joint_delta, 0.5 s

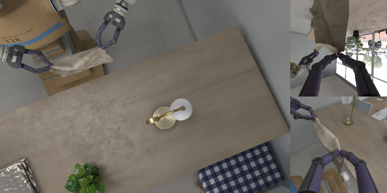R joints 151 11 -97 110 -36 11 -109, 354 101 1054, 36 68 -64, 83 -55 -12, 0, tips 0 -5 147, 0 10 147. L joints 137 101 -83 120 -61 43 6, 353 349 1045, 56 -75 -37, 78 62 -9, 0, tips 0 6 147, 0 -10 148. Torso joints 309. Camera 772 382 1937, -16 6 -99, 36 93 0

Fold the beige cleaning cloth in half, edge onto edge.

R470495496556508446512501t500505498i500492497 L468551478540513504460500t500491496i500513495
